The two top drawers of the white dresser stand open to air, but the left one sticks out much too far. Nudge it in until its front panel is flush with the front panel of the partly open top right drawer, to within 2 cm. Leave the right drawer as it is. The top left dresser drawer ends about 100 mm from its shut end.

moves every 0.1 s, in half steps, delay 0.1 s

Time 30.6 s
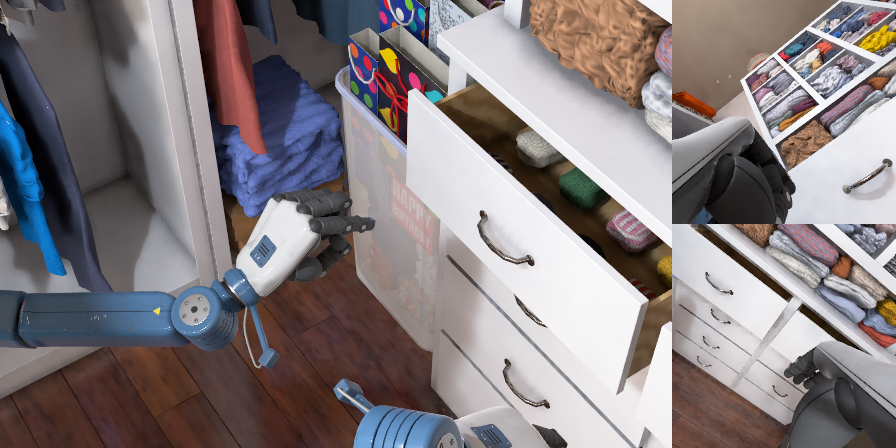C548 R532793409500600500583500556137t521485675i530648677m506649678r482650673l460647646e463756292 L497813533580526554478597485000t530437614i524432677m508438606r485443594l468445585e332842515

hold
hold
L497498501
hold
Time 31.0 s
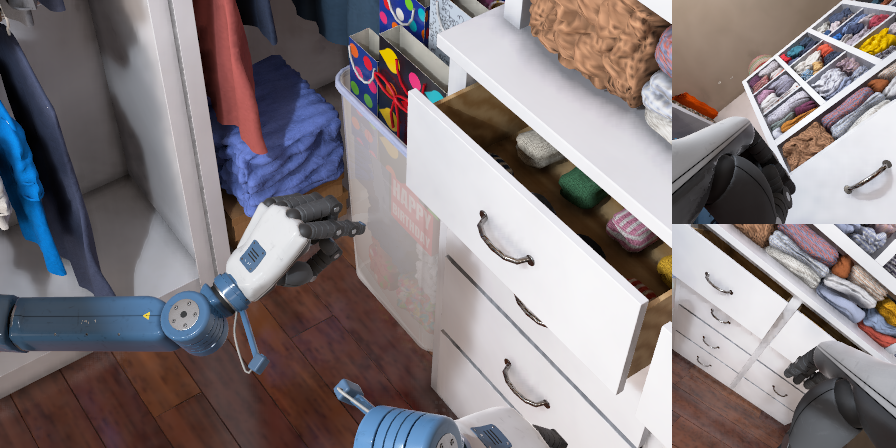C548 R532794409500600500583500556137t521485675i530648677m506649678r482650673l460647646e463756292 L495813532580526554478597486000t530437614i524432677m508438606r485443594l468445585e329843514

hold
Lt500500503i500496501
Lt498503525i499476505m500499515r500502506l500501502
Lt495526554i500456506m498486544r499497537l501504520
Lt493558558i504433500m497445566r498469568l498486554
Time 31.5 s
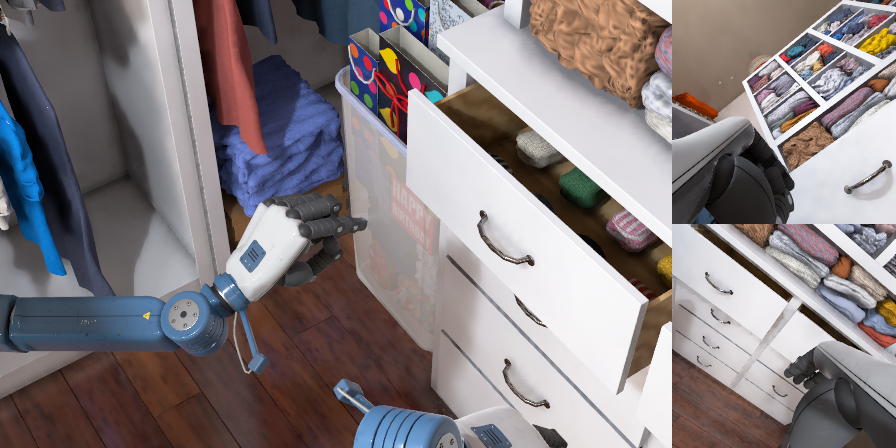C548 R532794409500600500583500556137t521485675i530648677m506649678r482650673l460647646e463756292 L495813532580526554479597486000t529438629i524417680m509439615r486444598l468446586e329843514

Lt494572534i505451497m498418553r497421568l493440565
Lt497548510i505469495m499429525r498420540l491408538
Lt499524498i503486497m500468505r499447510l494430508
Lt499509498m500489499r500479498l499464491
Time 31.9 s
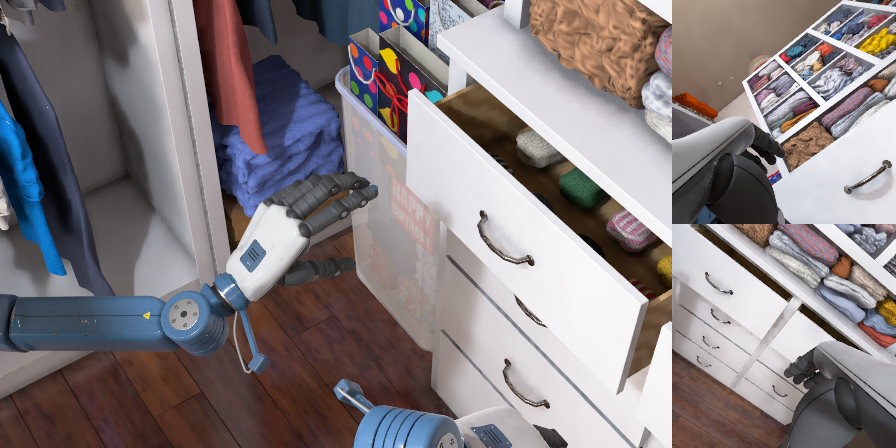C548 R532794409500600500583500556137t521485675i530648677m506649678r482650673l460647646e463756292 L495813532580526554478597486125t522507677i528360679m506362679r483376675l462391656e329843514

Lr500487498l500489495
Ll500493497
hold
hold
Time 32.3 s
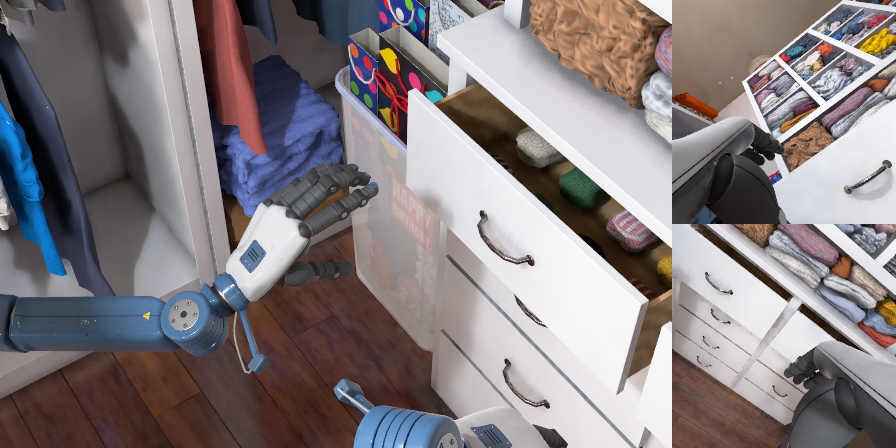C548 R532794409500600500583500556137t521485675i530648677m506649678r482650673l460647646e463756292 L495813532580526554479597486136t521516675i530353677m506351678r482350673l460354646e329843514

hold
hold
hold
hold
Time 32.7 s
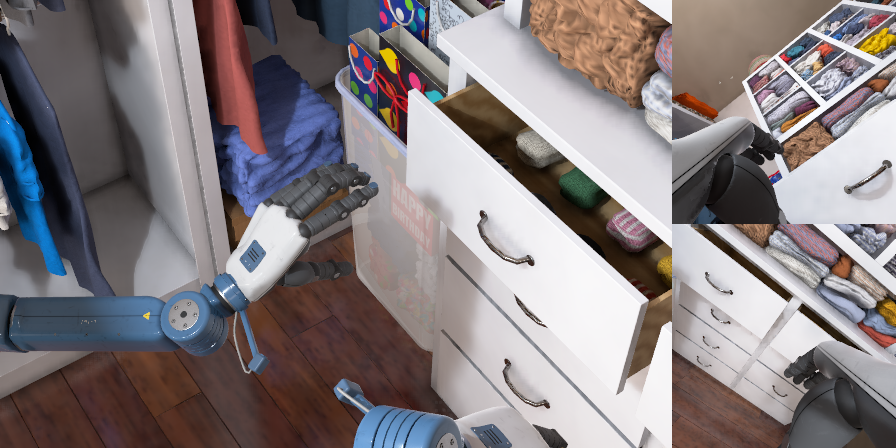C548 R532794409500600500583500556137t521485675i530648677m506649678r482650673l460647646e463756292 L495813532580526554479597486136t521516675i530353677m506351678r482350673l461355647e329843514

hold
hold
hold
hold
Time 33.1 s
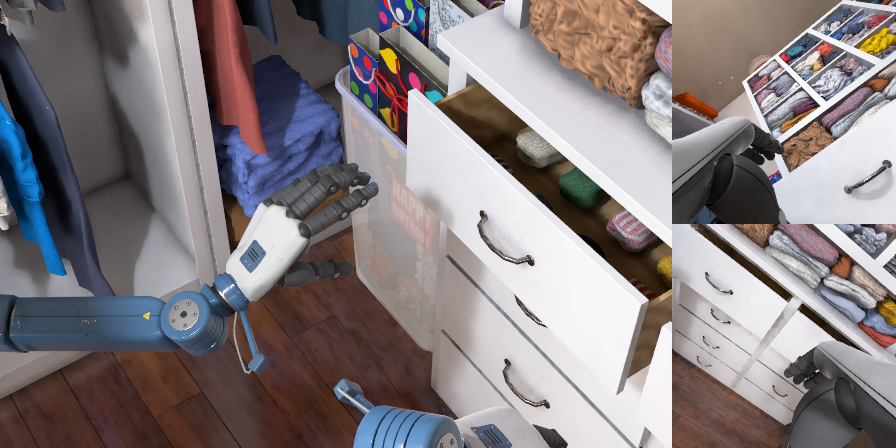C548 R532794409500600500583500556137t521485675i530648677m506649678r482650673l460647646e463756292 L495813532580526554479597486136t521516675i530353677m506351678r482350673l461355647e329843514

done
